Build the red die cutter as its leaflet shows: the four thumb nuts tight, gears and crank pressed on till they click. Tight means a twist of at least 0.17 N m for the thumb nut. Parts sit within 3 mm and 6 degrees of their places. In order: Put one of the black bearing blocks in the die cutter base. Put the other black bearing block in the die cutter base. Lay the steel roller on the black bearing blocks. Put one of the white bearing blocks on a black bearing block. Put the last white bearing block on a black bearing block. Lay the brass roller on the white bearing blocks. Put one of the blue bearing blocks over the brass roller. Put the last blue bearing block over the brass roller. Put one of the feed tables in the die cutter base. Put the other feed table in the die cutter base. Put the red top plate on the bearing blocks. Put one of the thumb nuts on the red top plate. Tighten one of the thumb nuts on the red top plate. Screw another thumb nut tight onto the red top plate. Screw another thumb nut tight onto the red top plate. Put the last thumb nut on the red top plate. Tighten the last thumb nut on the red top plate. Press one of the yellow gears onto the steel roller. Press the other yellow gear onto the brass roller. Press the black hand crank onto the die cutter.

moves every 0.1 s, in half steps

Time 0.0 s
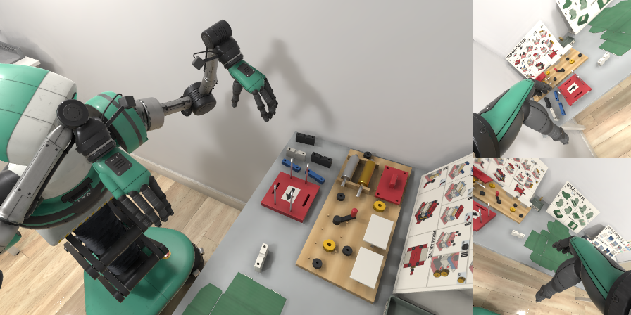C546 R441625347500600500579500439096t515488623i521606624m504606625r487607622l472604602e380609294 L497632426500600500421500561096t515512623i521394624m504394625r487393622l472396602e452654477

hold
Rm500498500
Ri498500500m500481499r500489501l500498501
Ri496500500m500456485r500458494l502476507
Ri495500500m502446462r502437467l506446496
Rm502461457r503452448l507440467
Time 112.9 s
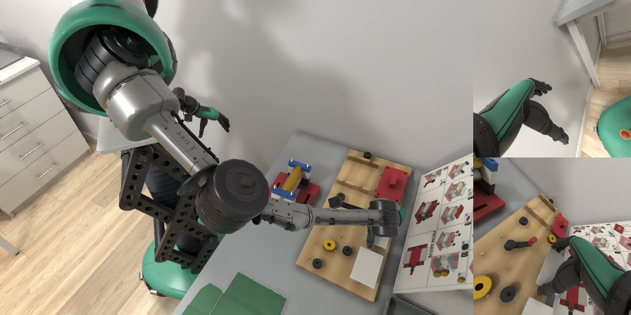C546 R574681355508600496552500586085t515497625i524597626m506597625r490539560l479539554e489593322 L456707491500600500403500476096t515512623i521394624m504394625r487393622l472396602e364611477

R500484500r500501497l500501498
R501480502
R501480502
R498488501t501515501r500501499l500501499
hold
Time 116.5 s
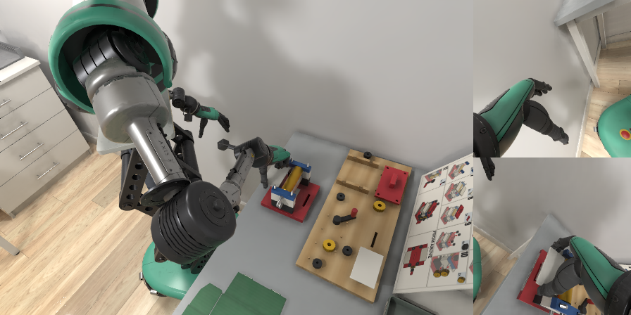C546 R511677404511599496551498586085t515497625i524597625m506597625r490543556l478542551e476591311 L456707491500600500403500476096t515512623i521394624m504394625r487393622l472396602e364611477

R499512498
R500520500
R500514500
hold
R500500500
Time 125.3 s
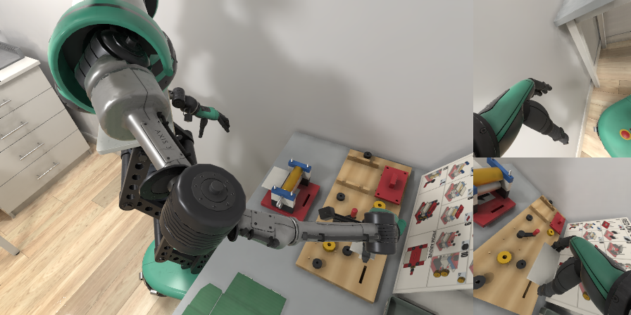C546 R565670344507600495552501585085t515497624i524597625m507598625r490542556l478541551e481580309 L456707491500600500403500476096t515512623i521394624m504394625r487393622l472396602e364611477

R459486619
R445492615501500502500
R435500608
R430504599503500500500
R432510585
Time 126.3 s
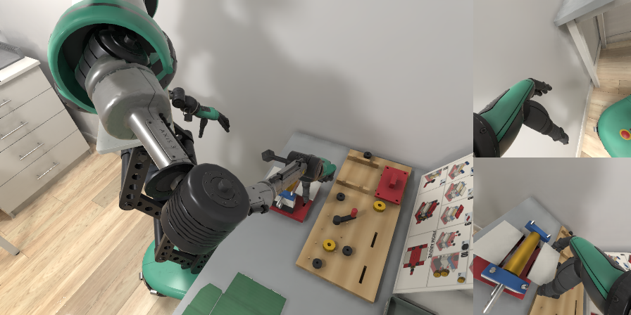C546 R539674387506600496552500586085t515497624i524597625m507598625r490542556l478541551e481583310 L456707491500600500403500476096t515512623i521394624m504394625r487393622l472396602e364611477

R498514501
R500504500
hold
hold
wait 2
R502500499
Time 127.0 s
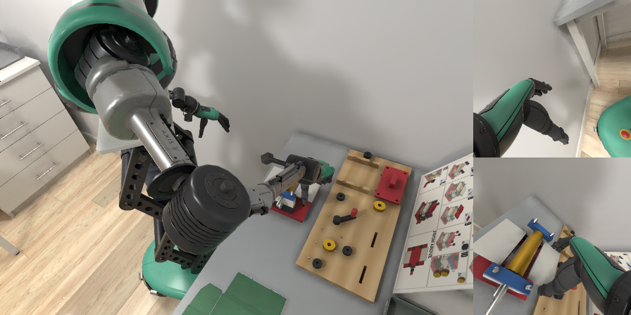C546 R538676387506600496552500586085t515497624i524597625m507598625r490542556l478541551e482583311 L456707491500600500403500476096t515512623i521394624m504394625r487393622l472396602e364611477

hold
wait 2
R498500501
R496502501498500501500
R496504501
R498508501
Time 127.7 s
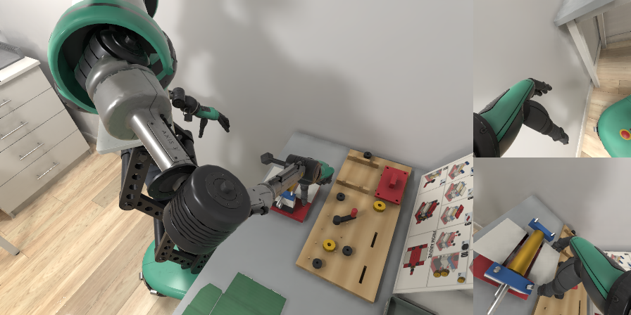C546 R538677387506600496552501586085t515497624i524597625m507598625r490542556l478541551e482584311 L456707491500600500403500476096t515512623i521394624m504394625r487393622l472396602e364611477

R500510500
R498512501
hold
R500502500
hold
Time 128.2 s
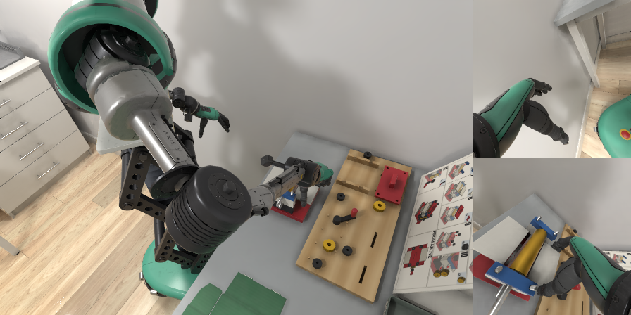C546 R538679388506600496552501586085t515497624i524598625m507598625r490542556l478541551e482585311 L456707491500600500403500476096t515512623i521394624m504394625r487393622l472396602e364611477

hold
R500506500t501515501i500492501m499492500r500501499
R503512500
R503510500
hold
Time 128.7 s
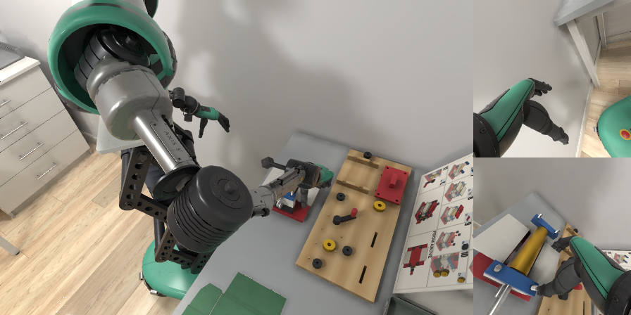C546 R538681388506600496552501586085t515497624i524597625m506597625r490543556l478541551e482586312 L456707491500600500403500476096t515512623i521394624m504394625r487393622l472396602e364611477

hold
Rt500511501i500495501m500494500
Rt500504500i500498500m500498500
Rt500499500i500501500m500501500
Rt500499500i500501500
Rt500499500i500502500m500502500
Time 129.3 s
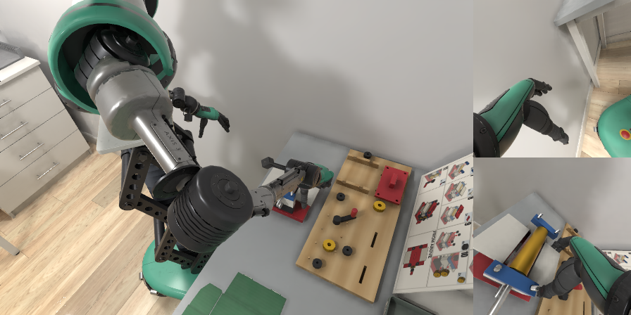C546 R538681388506600496552501586089t515495624i524599625m506599625r490543556l478541551e482586312 L456707491500600500403500476096t515512623i521394624m504394625r487393622l472396602e364611477

Rt500498500i500502500m500503500
Rt500496500i500504500m500504500
Rt500497500r500499502l500500502
Ri500501500m500501500r500498504
Rr500499503l501498505
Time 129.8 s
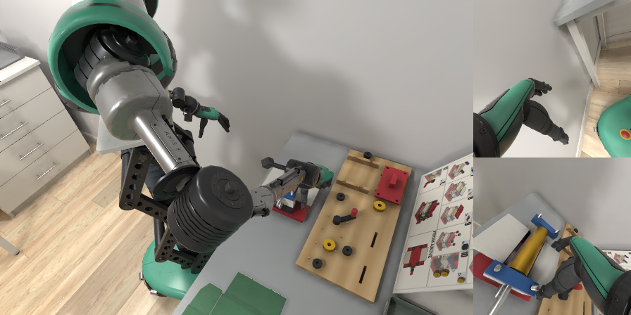C546 R538681388506600496552501586096t515491624i524603625m506603625r490541559l478541553e482586312 L456707491500600500403500476096t515512623i521394624m504394625r487393622l472396602e364611477

R500498500r500499506l500499503
R500484500l501498503
R500470500503500500500l501499503e501482492
R507466502504506502500r500500502e504478492
R517470502502512503500r500500502l500500502e503488498
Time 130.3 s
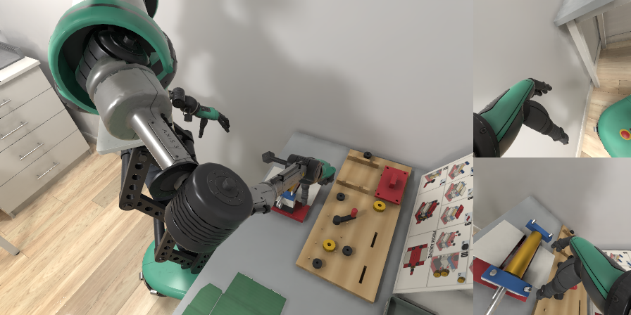C546 R539675388505600497554499584096t515491624i524603625m506603625r490541564l479539558e482583311 L456707491500600500403500476096t515512623i521394624m504394625r487393622l472396602e364611477

R535472506505522506500
R552476507510534510500l500500501
R569482509516544510500
R578486512519552511500
R583488511519556508500
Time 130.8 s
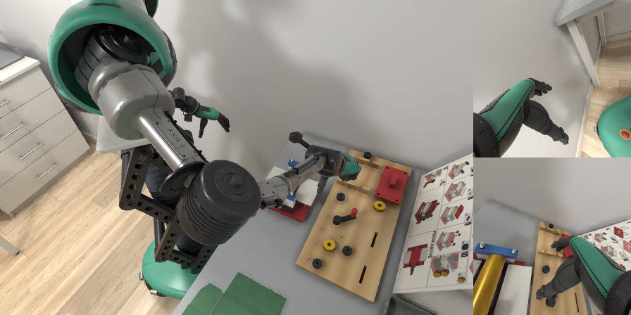C546 R556670390497599510582497557096t515491624i524603625m506603625r490541566l479539559e485585314 L456707491500600500403500476096t515512623i521394624m504394625r487393622l472396602e364611477

R583492511521558507500
R583496511521558504500
R583500511521558501500
R583502511523558497500
R583504511522558495500
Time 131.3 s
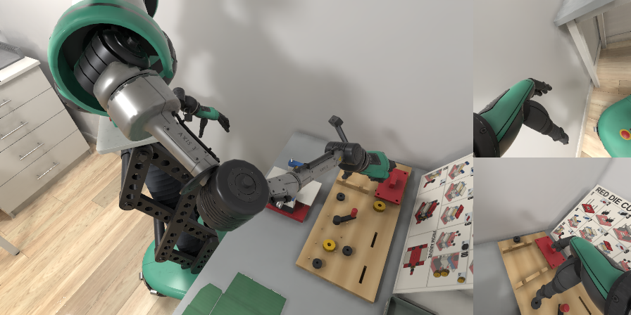C546 R579669394506595531599492506096t515491624i524603625m506603625r490541566l479539559e489596325 L456707491500600500403500476096t515512623i521394624m504394625r487393622l472396602e364611477

R581508512522558493500e510552564
R578512512520558489500e508550575
R571516513517554489500e506548582
R560518511514546489500
R549522510510536490500
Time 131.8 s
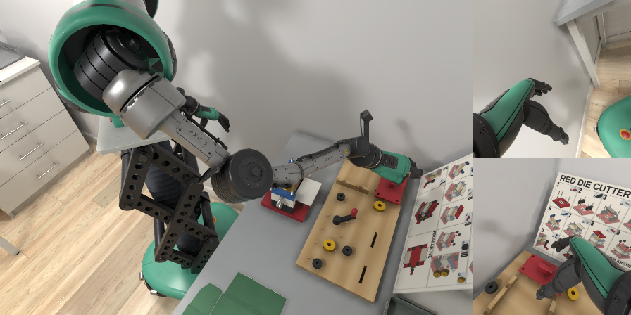C546 R597673396528588538591488461096t515491624i524603625m506603625r490541566l479539559e492608345 L456707491500600500403500476096t515512623i521394624m504394625r487393622l472396602e364611476

R536522507507528492500
R519522505503518495500
R507522502
hold
R500504500
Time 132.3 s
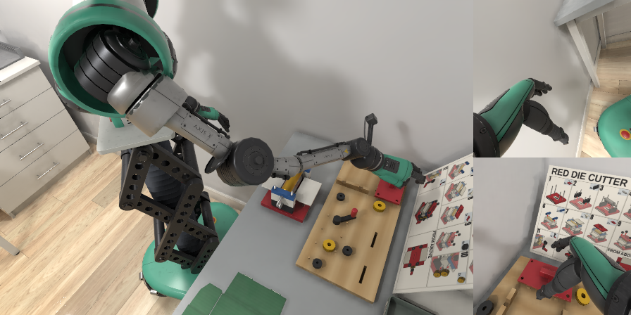C546 R603678397536586537585486449096t515491624i524603625m506603625r490541566l479539559e493611356 L456707491500600500403500476096t515512623i521394624m504394625r487393622l472396602e364611477

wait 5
R498500501
hold
hold
hold
R500500500t500508500i500493500m500494500
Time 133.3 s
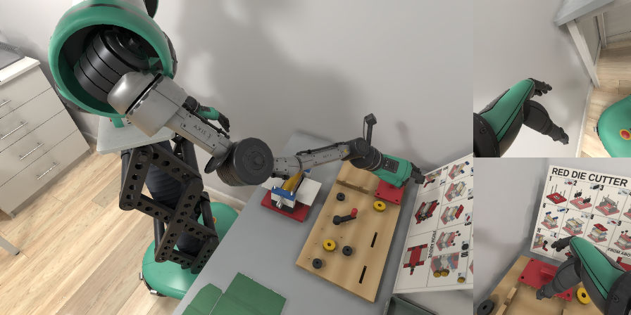C546 R603678397536586536585486449096t515491624i524603625m506603625r490541566l479539559e493611356 L456707491500600500403500476096t515512623i521394624m504394625r487393622l472396602e364611477

R500504500t500513500i500487500m500488500
R499506498t500513500i500488500m500487500
R499506498t500512500i500488500m500487500
R499506498t500514500i500487500m500488500
R498506501t500513500i500488500m500488500
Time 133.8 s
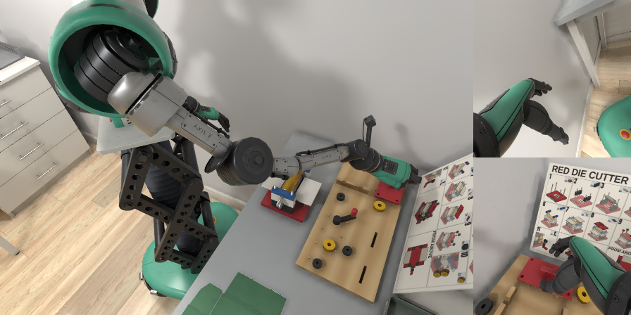C546 R602679397536586536585486449057t515511624i524582625m506583625r490541566l479539559e493611357 L456707491500600500403500476096t515512623i521394624m504394625r487393622l472396602e364611477

R498504501t500511500i500488500m500488500
R498504501t500509500i500493500m500489500
R499516498t500503500i500495500m500496500
R499526498t500502500i500496500m500497500
R501526502t500499500i499500500m501500500
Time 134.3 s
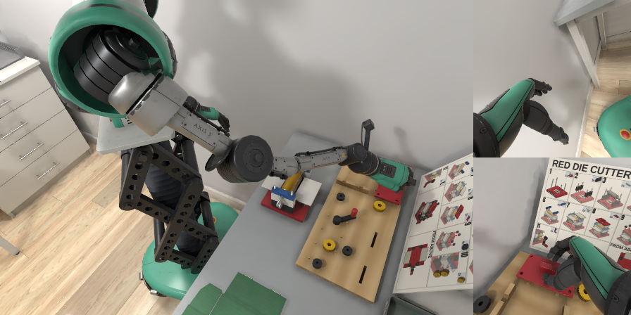C546 R602683397536586537585486449032t515522624i524570625m506570625r490541566l479539559e493612359 L456707491500600500403500476096t515512623i521394624m504394625r487393622l472396602e364611477

R501520502t500504499i500498499m500497499l500500499
R500510500t500501500i500499500m500499500l501500500
Rt500502500
R500500500t501507499i500497500m500497500r500500498l500500499
Rt500501500i500499500m500499500r500500501l500500501
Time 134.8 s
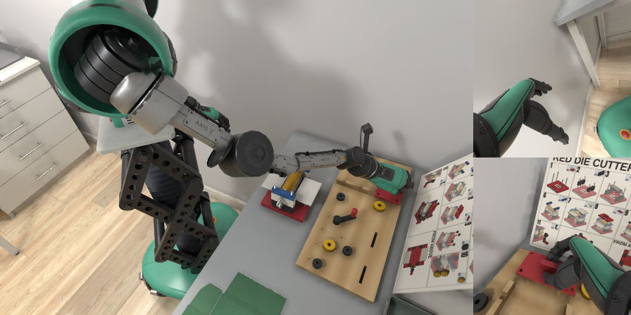C546 R602686397536586536585486449026t515526624i524568625m506568625r490541565l479539559e494611362 L456707491500600500403500476096t515512623i521394624m504394625r487393622l472396602e364611477

Rt500503500i500498500m500499500r500500501l500501500
Rt500499501m500498501l500500501
R498500501502500499500t500503500i500496500m500496500
R499500498503500498500t500503500i500496500m500495500
Rt500504500i500496500m500495500
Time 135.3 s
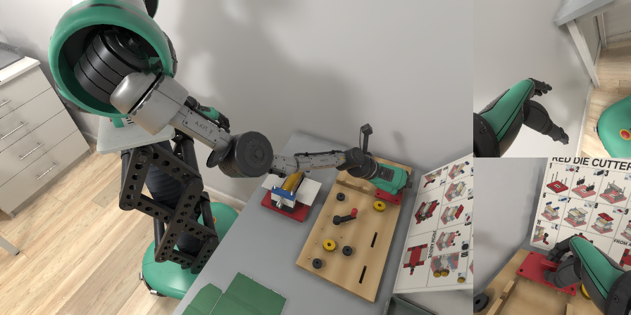C546 R602686397537585538585486448017t515530624i524563625m506563625r490541566l479539560e493612362 L456707491500600500403500476096t515512623i521394624m504394625r487393622l472396602e364611477

R500498500498500501500t500503500i500496500m500495500
Rt500503500i500495500m500495500
Rt500503500i500497500m500495500
Rt500499500i500499500m500499500
Rt500507498i499497499m500497498r500500499l500500499
Rt501514495i499493497m500494496r500500497l501500497
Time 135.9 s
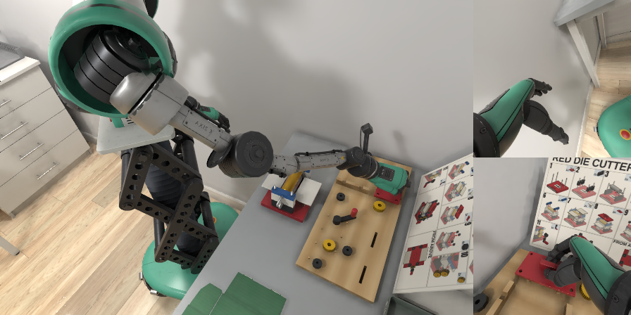C546 R602686397536586537585486449010t515533624i524559625m506558625r490541565l478539559e493612362 L456707491500600500403500476096t515512623i521394624m504394625r487393622l472396602e364611477

R500498500t502519493i498490496m499491495
R500482500r500500497l501501497
R499466498m499491496r500500497
R489452499r500500497l500500498
R470444498r500500497l500500498e482502435
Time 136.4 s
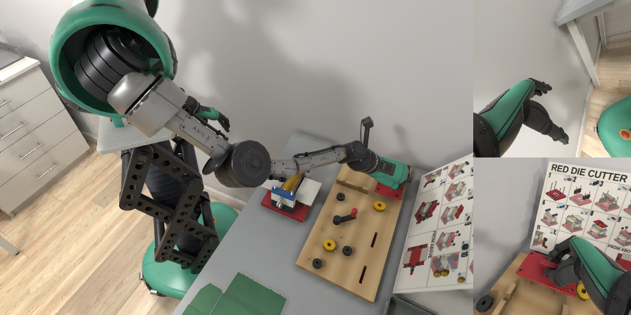C546 R600679397537586537585486448009t515534624i523559625m506557625r490540561l479540555e492612356 L456707491500600500403500476096t515512623i521394624m504394625r487393622l472396602e364611477

R443438496e468504418
R418438493500500500500r500501497l500501498e456504409
R398444494e448502409
R388448494e446496415
R385456494t501517494r499501498l500501498e446490425
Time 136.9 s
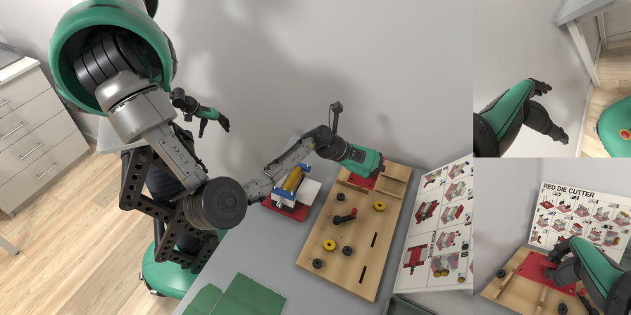C546 R575663396537586536584486448009t515534624i523559625m506557625r490541557l479541552e479613333 L456707491500600500403500476096t515512623i521394624m504394625r487393622l472396602e364611477

R385460494e449484433
R383468493e452480439
R381474495e451478444
R381478495e454478452
R385484494e457478458
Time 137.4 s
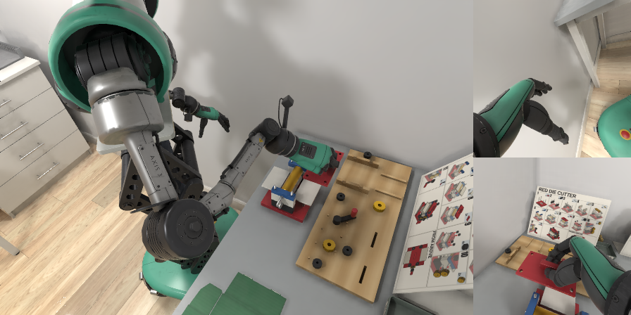C546 R543656395537586536584486448009t515534624i523559625m506558625r490542556l478541551e465607317 L456707491500600500403500476096t515512623i521394624m504394625r487393622l472396602e364611477

R398492497e464482467
R415498499
R436508497
R456516499
R476520499
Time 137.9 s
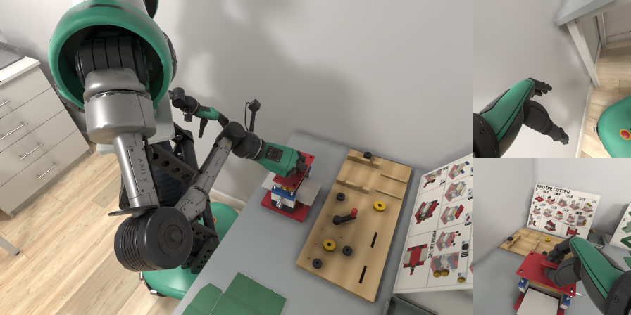C546 R525658395537586537584486448009t515534624i523559625m506558625r490542556l478541551e457605312 L456707491500600500403500476096t515512623i521394624m504394625r487393622l472396602e364611477

R490520500
R498512501
R500504500
hold
hold
R500498500501498504500
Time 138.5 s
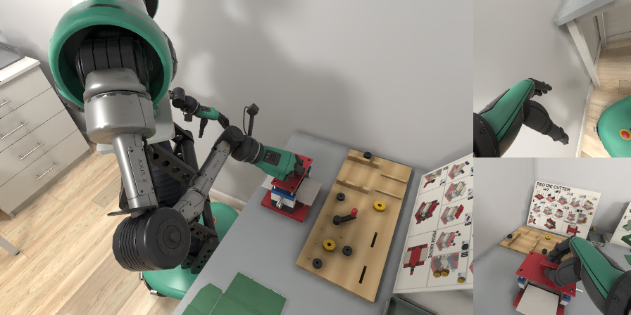C546 R524660395537586537584486448009t515534624i523559625m506558625r490542556l478541551e456606312 L456707491500600500403500476096t515512623i521394624m504394625r487393622l472396602e364611477

R500502500504498505500
R500512500
R499524498
R498516501
hold
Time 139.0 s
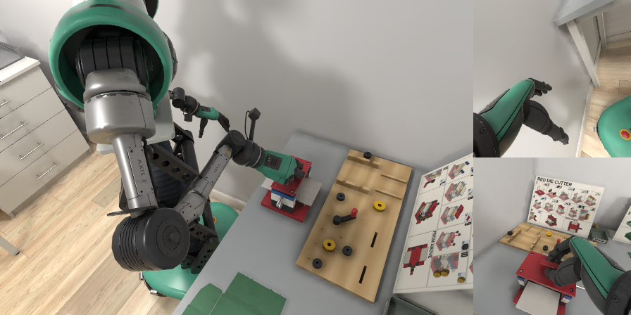C546 R524664395534586538585489449009t515534624i523559625m506558625r490542556l478541551e455606312 L456707491500600500403500476096t515512623i521394624m504394625r487393622l472396602e364611477

R500498500
hold
R499500498
R499510498
R500518500
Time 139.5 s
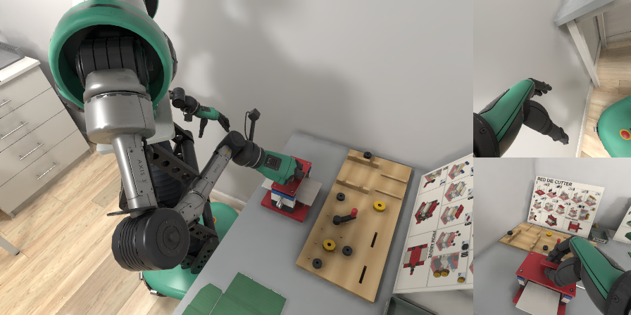C546 R524665395535586538585488449009t515534624i523559625m506558625r490542556l478541551e455606312 L456707491500600500403500476096t515512623i521394624m504394625r487393622l472396602e364611477

R498512501
R498502501
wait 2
R500502500t501508498i500496499m500496499
Rt500501500i500499500m500499500
Rt500498500i500501500m500501500
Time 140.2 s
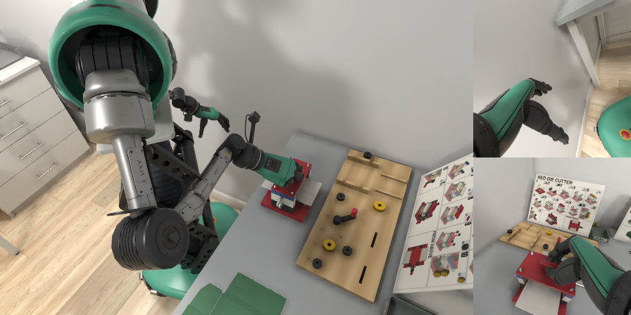C546 R524667395535586538585488449004t516537623i523557625m506556625r490542556l478541551e455607313 L456707491500600500403500476096t515512623i521394624m504394625r487393622l472396602e364611477

Rt499498500i500502500m500502500
Rt500498500i500502500m500502500
R500500500t500497500i500503500m500503500
Rt500492500i500507500m500510500r500499504l500499503
Rt500493501i500507500m500512500
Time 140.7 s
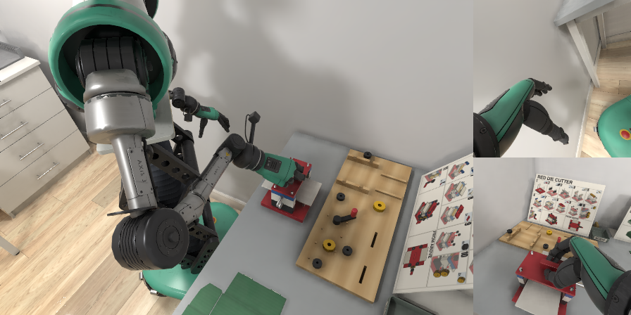C546 R524667395534586538585489449019t515530623i523564625m506565625r490541558l478541552e455607313 L456707491500600500403500476096t515512623i521394624m504394625r487393622l472396602e364611477

Rt500495501i500506500m500507500r500499507l500498506
Rt500497501r500499506l501499505
R500492500l501499504
R500476500l500500502
R507464499497498502500r500500501e517484492
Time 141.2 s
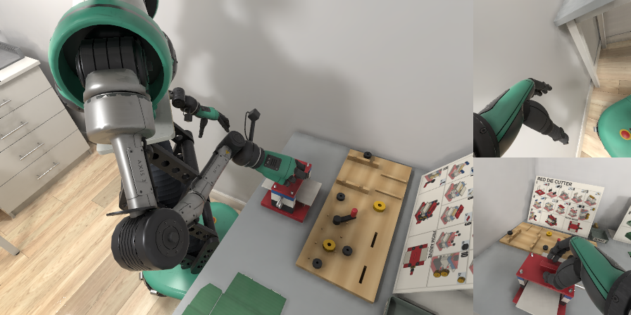C546 R524664395534586538585489449028t515525624i523568625m506569625r490540565l479539559e455606312 L456707491500600500403500476096t515512623i521394624m504394625r487393622l472396602e364611477

R517460499494496505500l500500501e525482493
R534464498487492510500r500500501e534484498
R556472497478486515500
R573488493469480519500
R585506494465476523500
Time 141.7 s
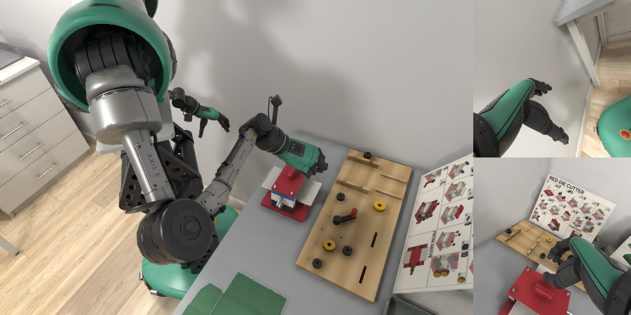C546 R538658393518595524592492462028t515525624i523568625m506569625r490540566l478539559e465603314 L456707491500600500403500476096t515512623i521394624m504394625r487393622l472396602e364611476

R590526495463474521500
R587544495462474520500
R577558495464478516500
R567568495467480510500
R553570496474484505500
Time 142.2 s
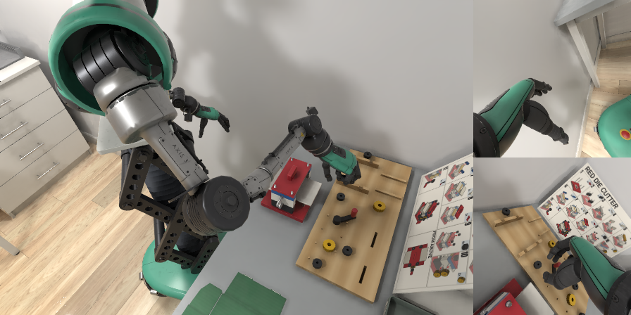C546 R558672390500600494599499484028t515525624i523568625m506569625r490540566l478539559e480608329 L456707491500600500403500476096t515512623i521394624m504394625r487393622l472396602e364611476

R538564496481488505500e525512544
R522552498488492501500e515508532
R509540498494496499500e505508519
R502526499
hold
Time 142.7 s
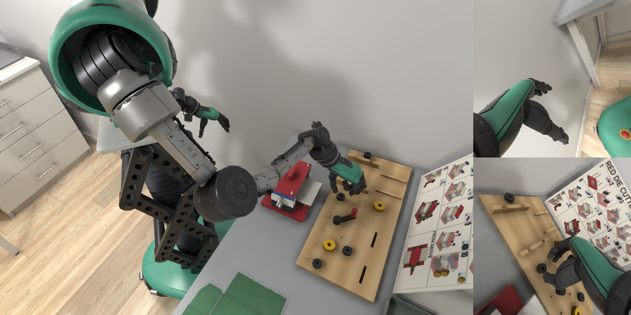C546 R563683389498599486599500489028t515525624i523568625m506569625r490540566l478539559e484611336 L456707491500600500403500476096t515512623i521394624m504394625r487393622l472396602e364611476

hold
hold
hold
R498508501499502498500t500497500i500503501m500503501
R497518502
R497526502
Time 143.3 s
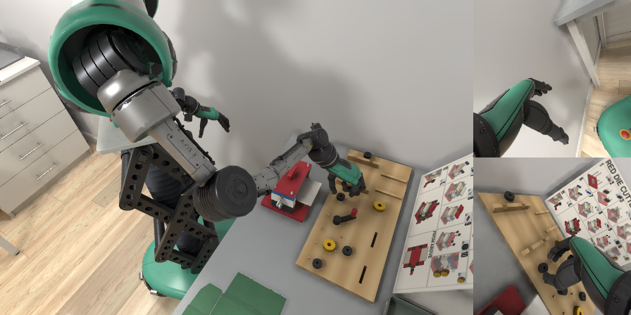C546 R562685389499599486599500488032t515523624i523570626m506571625r490540566l478539559e484612337 L456707491500600500403500476096t515512623i521394624m504394625r487393622l472396602e364611477

R500526500
R500522500
R500518500
R500510500
hold
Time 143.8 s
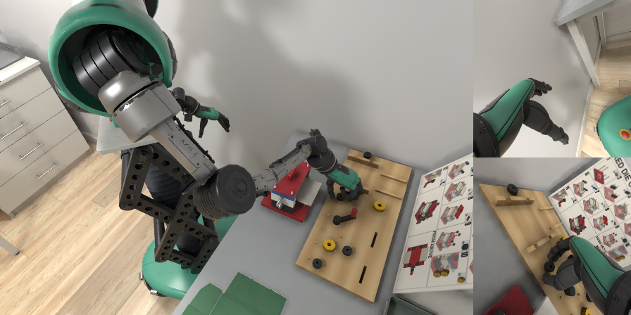C546 R562691389499599486599500488034t515522624i523571626m506572626r490540566l478539559e483613340 L456707491500600500403500476096t515512623i521394624m504394625r487393622l472396602e364611477

Ri501501500
hold
Rt500504500i500496500m500497500
Rt500505500i500494500m500494500
R500500500503500500500t500505500i500494500
R500500500501500502500t500505500i500494500m500494500
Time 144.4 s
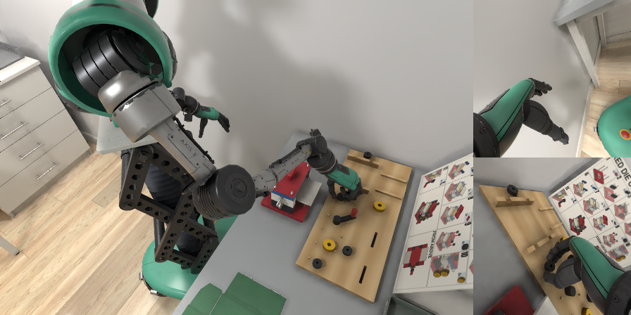C546 R562691389499599487599500488023t515527624i524566626m506566626r490540566l478539559e483613339 L456707491500600500403500476096t515512623i521394624m504394625r487393622l472396602e364611477

R500500500498500501500t500504500i500494500m500494500
Rt500504500i500493500m500494500
Rt500500499i500493499m500499499
Rt500506498i499497498m500497498
R500498500t501513497i499496498m500495498r500500497l500501498
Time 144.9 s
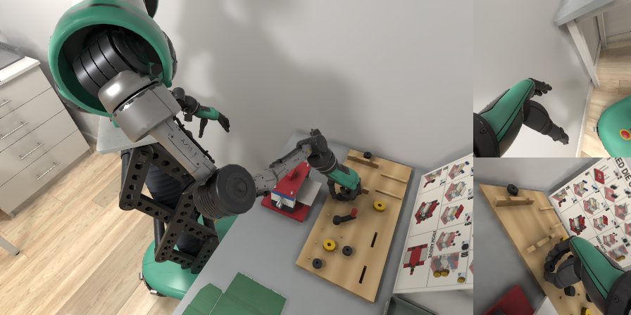C546 R562691389498599486599500488018t515528624i524560625m506562625r490540566l478539559e483613340 L456707491500600500403500476096t515512623i521394624m504394625r487393622l472396602e364611477

R500486500i499497499l501500497
R498468501i499496499r500500497l501501497
R488450507500494500500t501510497i499495498m500494497r500500497l501501498
R476434514500488500500i499494498l501500498
R462422523500480500500r500500497l500500498e499474457
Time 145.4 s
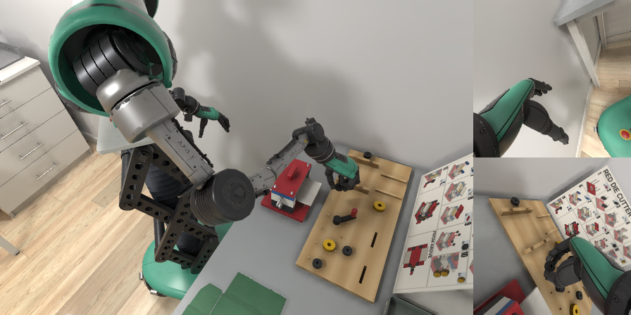C546 R559678392500599486600499494017t515530624i524561625m506562625r490540561l479540555e483611335 L456707491500600500403500476096t515512623i521394624m504394625r487393622l472396602e364611477

R446416532500474500500t502513497l500500498
R436418538498468501500t502514496i499494498m500494498r500501497l500500498
R429426543498464501500t502515496i499493498m500493498r500501497l500501498
R424440550500462500500l500501498
R422454549501460502500r500501498
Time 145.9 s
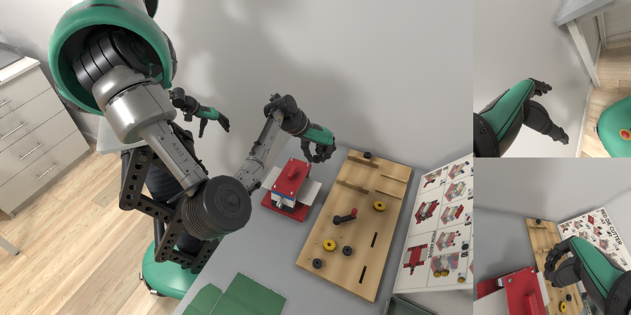C546 R541659404505599487597498526016t515530624i524561625m506562626r490541557l478541552e481605325 L456707491500600500403500476096t515512623i521394624m504394625r487393622l472396602e364611477

R426476546500464503500t501514496m499492497l500501499
R437498540500468503500
R452516530501476502500t501512496i499494498m500494497r500502499
R469526519500484500500t501510497i499495498
R483528511500490500500m500495498e498502501
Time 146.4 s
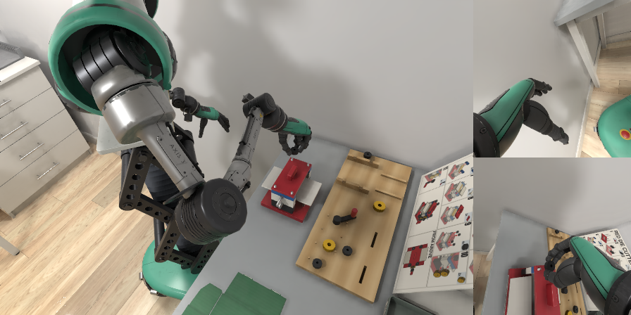C546 R528661412507599488588499547016t515530624i524561625m506562625r490543556l478542551e479605324 L456707491500600500403500476096t515512623i521394624m504394625r487393622l472396602e364611477

R492526503i499496499
R500516500
hold
hold
hold
R496500498
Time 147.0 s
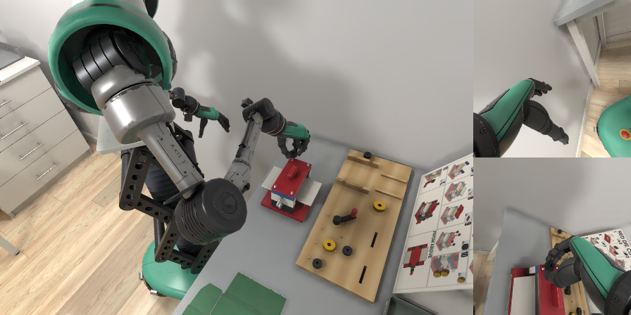C546 R527664412507599488588499548017t515530624i524561626m506562626r490543556l478542551e479605324 L456707491500600500403500476096t515512623i521394624m504394625r487393622l472396602e364611477

R495502497
R496506498
R499510498
R500512500
R500508500
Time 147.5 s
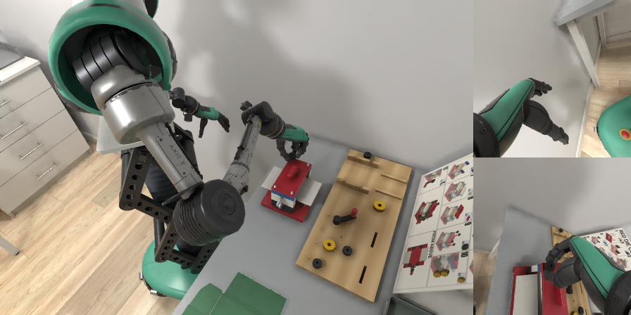C546 R526666412507599488588499548017t515530624i524561626m506563626r490543556l478542551e478606324 L456707491500600500403500476096t515512623i521394624m504394625r487393622l472396602e364611477

R500504500502500499500
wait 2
Rt501507498i499496499m500496498
Rt500502500i500499500m500499500
Rt500499500i500501500m500501500
Rt500499500i500501500m500501500
Rt500498500i500502500m500502500
Rt500498500i500503500m500503500
Rt500497500i500503500m500503500
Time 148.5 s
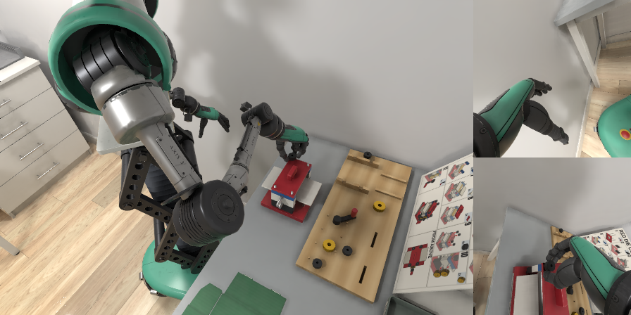C546 R526666412508599489588499548022t515527624i524564626m506565626r490543556l478542551e478606324 L456707491500600500403500476096t515512623i521394624m504394625r487393622l472396602e364611477

Rt500499500i500504500m500503500r500499502l500499501
Rr500498506l501498505
Rr500499504l500499503
R502500496502500503500i499500500r500497504l501499505
R504500476513500510500m500499500r500498504l501499504
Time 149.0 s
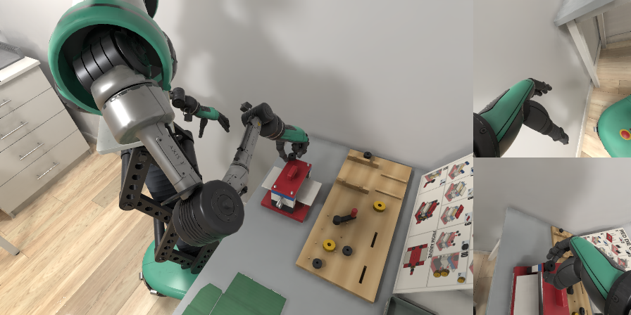C546 R527666412507599489588499548027t515526624i524568626m506568626r490541561l478540555e478606323 L456707491500600500403500476096t515512623i521394624m504394625r487393622l472396602e364611477

R510500461521500514500l501499504
R524498479516500510500r500500502l500500502
R530496509i500498499r500500502l500500501
R503498549
R468500569r500501501
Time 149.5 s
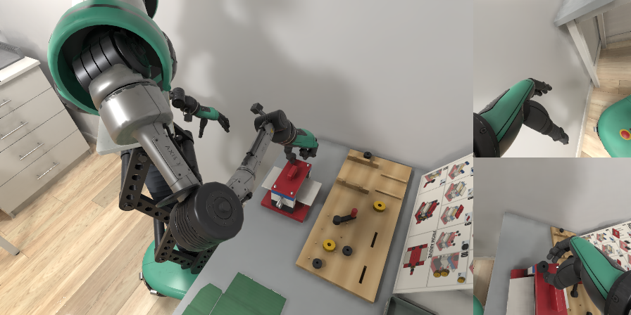C546 R530666411500600499588500548028t511524624i524567625m506567626r490539565l479539559e478603321 L456707491500600500403500476096t515512623i521394624m504394625r487393622l472396602e364611477

R450498547503500500500
R461498503t508507500
R497500454t502502500
R532500431e497454454
R545502454t499500500m500498499e508470478
